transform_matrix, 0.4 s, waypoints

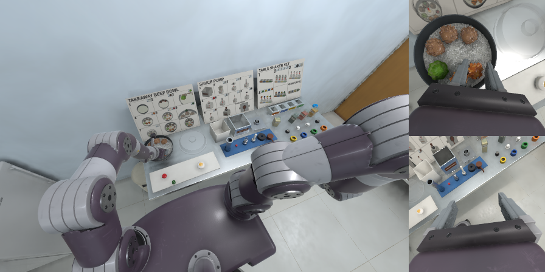R 103 -492 301, 58 -32 -75, -48 -88 1, 94. L 507 36 82, 45 -31 -84, -57 -82 0, 39. Base. Camera 7 -29 885, 52 -21 -83, -38 -92 0
right matrix: 0.658 -0.475 0.584 0.103 -0.351 -0.880 -0.320 -0.492 0.666 0.006 -0.746 0.301; gripper: 0.094
left matrix: 0.685 -0.574 0.448 0.507 -0.482 -0.819 -0.312 0.036 0.546 -0.002 -0.838 0.082; gripper: 0.039
base: 0.000 0.000 0.000

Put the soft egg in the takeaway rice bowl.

right matrix: 0.658 -0.475 0.585 0.102 -0.350 -0.880 -0.321 -0.492 0.667 0.006 -0.745 0.301
left matrix: 0.597 -0.694 0.403 0.461 -0.573 -0.720 -0.392 -0.027 0.562 0.003 -0.827 0.101
